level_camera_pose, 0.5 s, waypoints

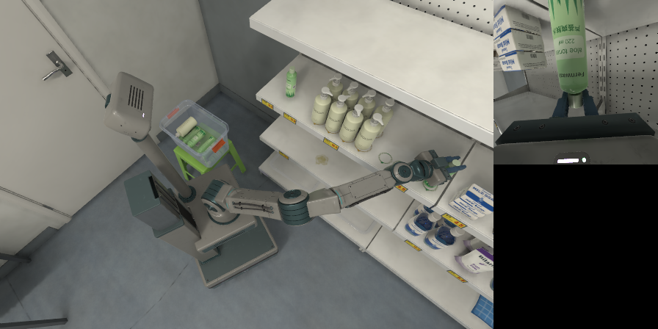R 637 832 409, 97 11 20, -20 -1 98, 24. Base. Camera 1890, -8 88 46, 100 9 0
R659708352597511520480499598024 B500500500

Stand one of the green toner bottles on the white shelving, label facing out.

R659707352587511549451499587000
